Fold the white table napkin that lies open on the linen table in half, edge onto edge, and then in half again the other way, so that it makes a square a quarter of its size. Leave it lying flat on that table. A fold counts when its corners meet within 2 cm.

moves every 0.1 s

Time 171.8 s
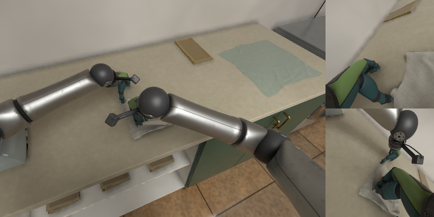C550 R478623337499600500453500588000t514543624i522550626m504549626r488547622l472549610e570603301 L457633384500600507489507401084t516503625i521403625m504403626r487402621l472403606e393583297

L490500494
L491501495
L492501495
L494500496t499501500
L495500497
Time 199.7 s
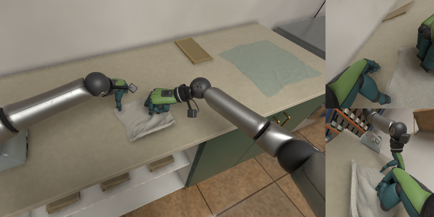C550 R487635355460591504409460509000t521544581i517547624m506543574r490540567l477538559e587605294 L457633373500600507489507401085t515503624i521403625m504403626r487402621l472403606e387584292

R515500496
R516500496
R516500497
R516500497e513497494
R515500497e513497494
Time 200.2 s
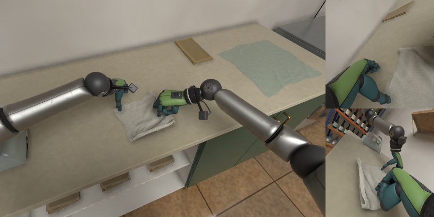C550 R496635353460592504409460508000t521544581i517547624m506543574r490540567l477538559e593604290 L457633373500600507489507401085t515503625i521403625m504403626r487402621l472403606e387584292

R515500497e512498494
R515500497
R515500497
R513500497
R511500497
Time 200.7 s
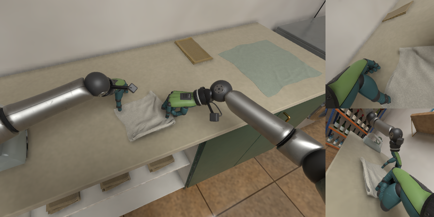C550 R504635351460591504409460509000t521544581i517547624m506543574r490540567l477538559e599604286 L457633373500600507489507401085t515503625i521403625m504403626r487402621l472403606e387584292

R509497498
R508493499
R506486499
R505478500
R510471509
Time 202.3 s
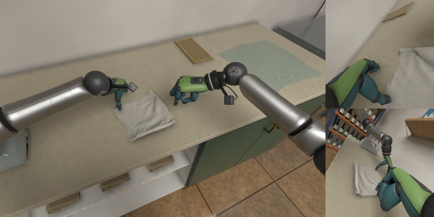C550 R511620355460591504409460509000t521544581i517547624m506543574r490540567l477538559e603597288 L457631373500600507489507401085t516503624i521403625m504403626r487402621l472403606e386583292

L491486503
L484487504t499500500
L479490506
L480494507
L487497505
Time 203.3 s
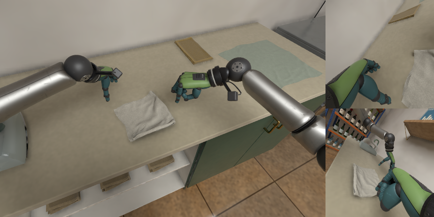C550 R513614355460591504409460509000t521544581i517547624m506543574r490540567l477538559e605595289 L447618376500600507489507401092t515507624i521399625m504400626r487399622l472400605e381576289

R519459498e515479501 L490454499
R524459497e516480498 L487452497500500499500r500498500
R527462495 L484454495
R525469495 L485461495t500501500
R520478495 L488471496
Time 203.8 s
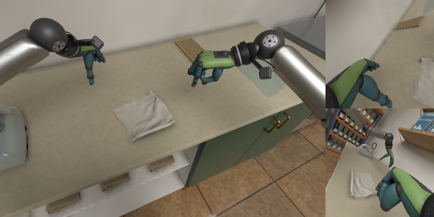C550 R526593354460591504409460509000t521544581i517547624m506543574r490540567l477538559e613585287 L440594374501600507489507401096t515512623i521395625m504394626r487393622l472396602e376566287

R512488497 L493484498
hold
R500500501
hold
Ri500502501 L500500500
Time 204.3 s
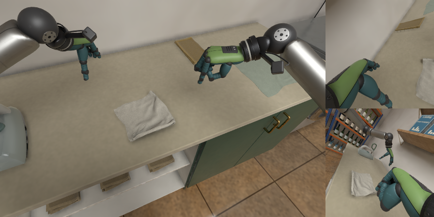C550 R529590353460591504409460509000t521544581i517547624m506543574r490540567l477538559e615583286 L438590374501600507489507401096t515513623i521395625m504394626r487393622l472396602e375564287

Rt500501506i499510503m500500504
Rt498493528i499528505m499503521r500499513l501499506
Rt496469542i501541503m498525542r499508537l501501527
Rt495450534i503547497m498549543r497544553l497525546
Rt496452515i505532495m499557527r498561541l493555539
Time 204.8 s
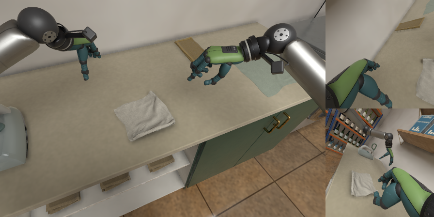C550 R529590353460591504409460509045t517517622i518589628m504565617r489549606l478540589e615583286 L438590374501600507489507401096t515513623i521395625m504394626r487393622l472396602e375564287

Rt498472501m500534510r499551517l494560516
Rt499488498i502506498m500518500r500529500l498537498
Rt500496499m500507500r500513498l501515494
Rl500508496
Rr500503499l501504498
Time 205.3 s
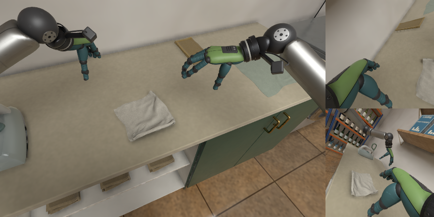C550 R529590353460591504409460509096t515488623i521603625m504606626r488606622l472601604e615583286 L438590374501600507489507401096t515513623i521395625m504394626r487393622l472396602e375564287

Rm500501500
Rl500501499
Rl500502499
Rl499502499
hold
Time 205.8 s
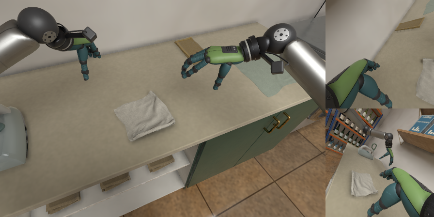C550 R529590353460591504409460509096t515488623i521603625m504606626r488607621l472604602e615583286 L438590374501600507489507401096t515513623i521395625m504394626r487393622l472396602e375564287

hold
hold
hold
hold
hold
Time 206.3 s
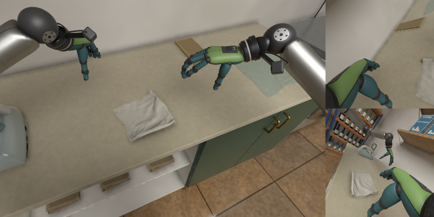C550 R529590353460591504409460509096t515488623i521603625m504606626r488607621l472604602e615583286 L438590374501600507489507401096t515513623i521395625m504394626r487393622l472396602e375564287

done
